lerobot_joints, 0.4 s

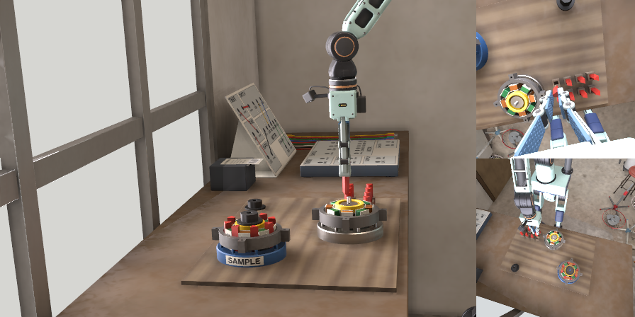R joints 3 24 13 119 -9 38 12, 444 61 134, 0 0 -100, 7 -100 0, 13. Torso joints 380. Base. Camera 272 1652 495, 26 -95 -20, -97 -25 -6
{"j1.pos": 2.9, "j2.pos": 24.3, "j3.pos": 13.2, "j4.pos": 118.6, "j5.pos": -8.8, "j6.pos": 37.8, "j7.pos": 12.0, "grip.pos": 9, "t1.pos": 379.9, "forward.pos": 0.0, "left.pos": 0.0, "turn_left.pos": 0.0}

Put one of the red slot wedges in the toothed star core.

{"j1.pos": 7.3, "j2.pos": 20.5, "j3.pos": 21.0, "j4.pos": 117.2, "j5.pos": -10.2, "j6.pos": 44.0, "j7.pos": -5.0, "grip.pos": 0, "t1.pos": 380.3, "forward.pos": 0.0, "left.pos": 0.0, "turn_left.pos": 0.0}
